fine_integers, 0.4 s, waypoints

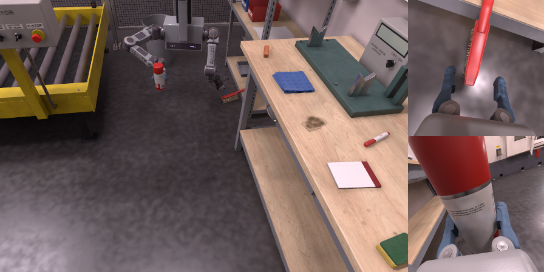R 546 -120 620, 100 8 0, 8 -100 0, 69. L 1 363 132, -12 54 -84, 98 21 0, 68. Base. Camera 2011 177 1658, -68 1 -73, -3 100 4
54612,-12019,62014,-21831,-809,-21787,6862,140,36302,13178,-16622,-20556,-4939,6814,0,0,0

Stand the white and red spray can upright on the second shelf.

54630,-12025,62076,-21847,-817,-21787,6235,-407,38547,10027,-15487,-19512,-6133,6814,18,-8,0
